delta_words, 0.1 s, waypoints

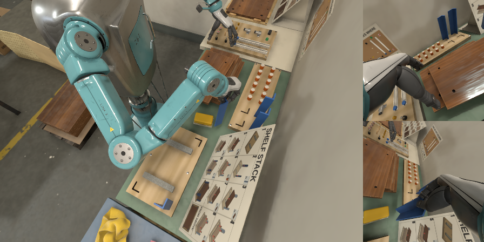R 120 562 366, 0 100 0, 88 0 47, 0, tips 15 39 124, 21 54 125, 4 54 126. L 153 647 764, -10 97 -22, -90 1 44, 96, tips 15 12 123, 21 -106 124, 4 -106 125. Base. Camera 808, -6 89 45, 100 6 0

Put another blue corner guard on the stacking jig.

R left 36 down 1 near 25 tipaway 1 ccw 15 close 1t500510497i499493497m500495498 L right 0 tipaway 0t500501500i500501500m500500500
